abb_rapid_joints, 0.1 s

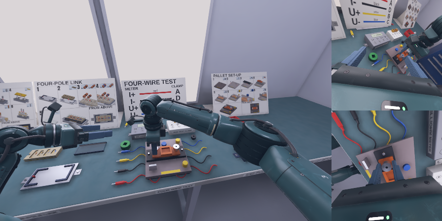R joints 83 -8 -82 68 80 -95 152, 447 118 67, 1 0 -100, 97 24 1, 29. L joints -10 43 34 130 -94 69 -5, 415 311 165, 72 -56 -40, -48 -83 28, 110. Torso joints 247. Base. Camera 118 15 458, 85 14 -51, 17 -99 0
T_ROB_R: MoveAbsJ [83.4,-8.0,-82.4,68.4,80.5,-95.3,151.8], vmax, fine, tool0;
T_ROB_R: g_MoveTo 28.8;
T_ROB_L: MoveAbsJ [-10.0,43.1,34.3,130.0,-93.6,69.2,-4.9], vmax, fine, tool0;
T_ROB_L: g_MoveTo 110.0;
Set_torso [247.0];
Set_base [0.0,0.0,0.0];

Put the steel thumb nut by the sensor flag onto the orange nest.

T_ROB_R: MoveAbsJ [83.1,-7.5,-82.4,69.0,80.4,-95.0,151.9], vmax, fine, tool0;
T_ROB_R: g_MoveTo 40.3;
Set_base [-0.2,0.0,0.0];
